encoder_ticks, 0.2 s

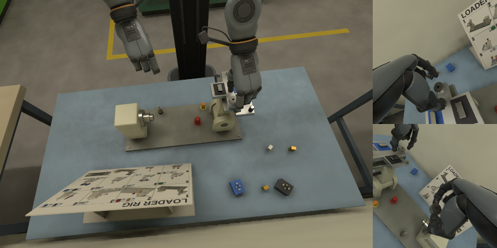R joints -35 137 34 116 -80 32 -142, 496 -171 320, 0 0 -100, 97 26 0, 10, tips 17 28 108, 25 63 109, 6 45 64, -14 43 56. L joints 119 50 -124 113 66 -51 107, 614 69 284, 0 0 -100, -99 -17 0, 33, tips 17 -13 123, 27 -81 125, 6 -44 75, -13 -40 66. Torso joints 688. Base. Camera 881 -76 752, -40 -1 -92, 10 99 -5
1649,3612,2436,3367,1142,2410,432,10,17,28,108,25,63,109,6,45,64,-14,43,56,3400,2613,636,3332,2803,1472,3268,33,17,-13,123,27,-81,125,6,-44,75,-13,-40,66,688,0,0,2048

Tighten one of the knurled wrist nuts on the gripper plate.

1650,3612,2436,3367,1142,2410,432,0,18,32,106,25,57,106,6,45,64,-13,43,56,3394,2610,635,3331,2795,1474,3274,28,17,-15,123,27,-76,125,6,-44,75,-13,-40,66,688,0,0,2048
